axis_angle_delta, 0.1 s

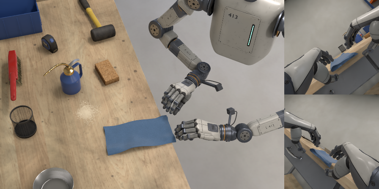R 360 -122 16, 80 -13 -59, 58 -11 81, 44, tips 15 18 124, 21 76 125, 4 76 125, -12 77 122, -28 79 109. L 439 -46 12, 38 -70 -60, -28 53 -80, 44, tips 15 -17 125, 21 -76 125, 4 -76 125, -13 -77 122, -27 -79 109. Camera 1385 273 1436, -56 -29 -77, -47 88 1

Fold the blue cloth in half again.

right rotation: 0.90 0.36 -0.25 0.1; gripper: 4.4; thumb: 0.0 0.0 0.0; index: 0.0 0.1 0.0; ring: 0.0 0.0 0.0; little: 0.0 0.0 0.0
left rotation: -0.70 0.64 -0.33 0.2; thumb: 0.0 0.1 0.0; middle: 0.1 -0.1 0.0; ring: 0.0 0.0 0.0; little: 0.0 0.0 0.0
